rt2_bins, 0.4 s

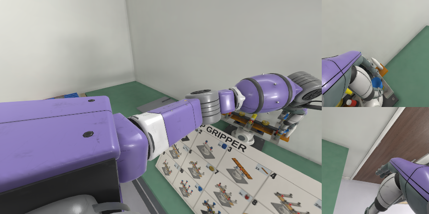R 380 -438 475, 0 0 -100, 98 -18 0, 96, tips 15 -12 123, 21 106 124, 4 106 125, -13 107 122. L 728 145 206, -2 -1 -100, -100 -1 2, 18, tips 15 -29 124, 24 -61 126, 6 -62 125, -10 -43 55. Base. Head 63 32. Camera 127 80 516, 39 76 -52, 89 -45 0

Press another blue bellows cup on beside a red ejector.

0 128 128 128 128 128 128 0 128 128 128 128 128 128 128 128 128 128 128 128 128 128 128 128 128 128 203 126 145 133 130 117 131 128 120 131 128 128 128 128 128 128 128 128
